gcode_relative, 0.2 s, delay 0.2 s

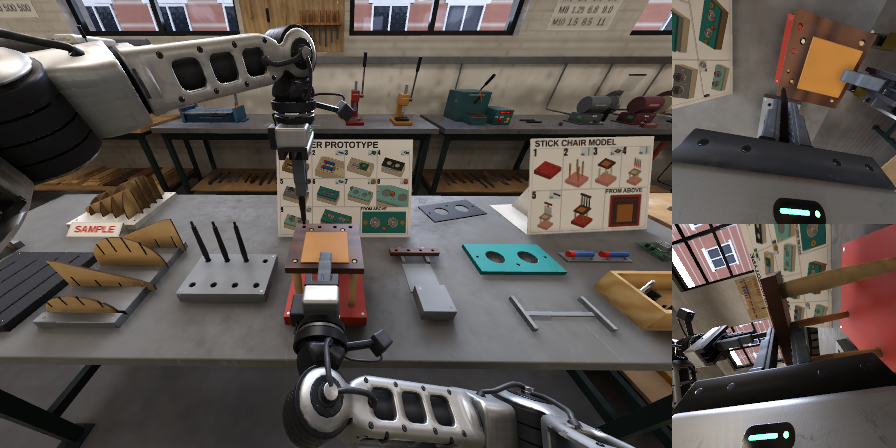R 421 19 993, 100 -1 1, 1 0 -100, 18. L 530 67 1093, 0 0 -100, -100 0 0, 11. Base. Head 0 35. Camera 128 0 1286, 82 0 -57, 0 -100 0

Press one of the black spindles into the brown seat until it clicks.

T1 G91 G1 X0.0 Y0.0 Z0.0 A0.0 B0.0 C0.0 S0.3
T2 G91 G1 X0.7 Y-0.9 Z-3.6 A0.0 B0.0 C0.0 S0.3
